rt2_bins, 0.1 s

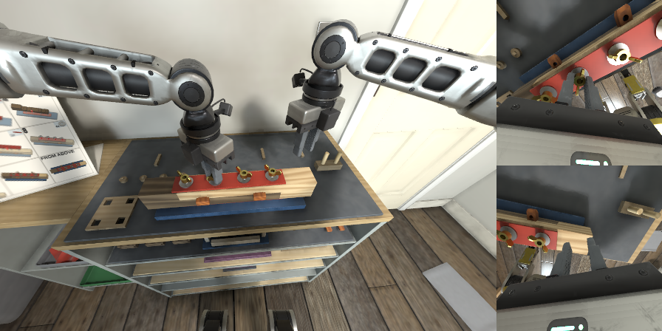R 442 -138 161, 0 0 -100, 50 -87 0, 28. L 388 83 120, 2 -1 -100, -63 -78 0, 19. Base. Head 0 45. Camera 121 0 421, 71 0 -71, 0 -100 0

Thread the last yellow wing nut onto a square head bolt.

0 128 128 128 128 128 128 189 128 128 127 128 128 93 255 128 128 128 128 128
